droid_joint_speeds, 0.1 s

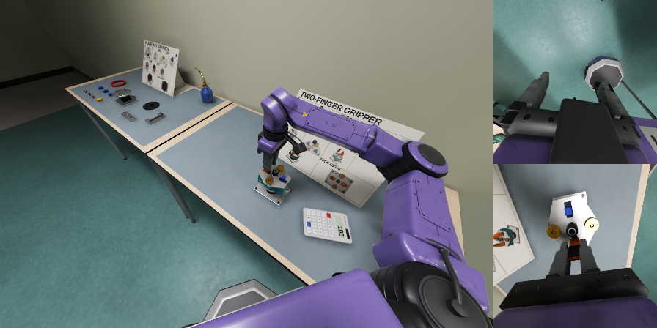R joints 91 52 103 109 49 129 155, 471 -196 940, 0 0 -100, -60 80 0, 21. L joints 163 81 47 96 -2 -164 89, 398 481 1074, 0 0 -100, 0 -100 0, 94. Torso joints 645. Base. Head -15 48. Camera 126 -20 1359, 65 -17 -74, -26 -97 0

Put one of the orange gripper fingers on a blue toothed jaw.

[0.00, 0.00, 0.00, -0.01, 0.00, 0.00, 0.00, 0.66, -0.01, -0.01, 0.01, 0.00, -0.01, 0.01, -0.01, 0.00, 0.000, 0.000, 0.000, 0.00, 0.00, 0.00]
